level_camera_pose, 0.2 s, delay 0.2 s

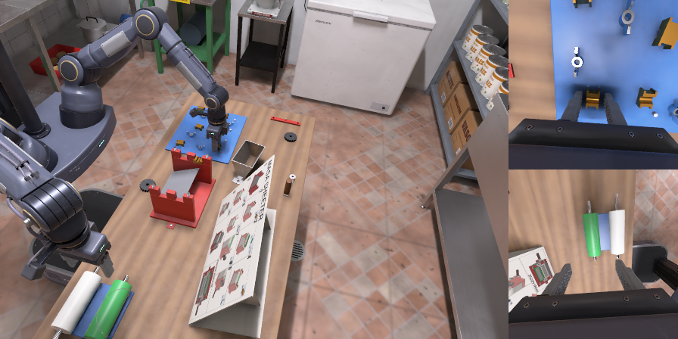R -298 700 333, 0 100 0, -97 0 25, 75. L -74 917 966, 0 100 -1, 22 1 97, 37. Base. Camera 933, 6 73 68, 100 -8 0
R425675333500600500403500525075 L481729491500600499522501597037 B500500500

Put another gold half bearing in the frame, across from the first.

L481729491500600499522501597000
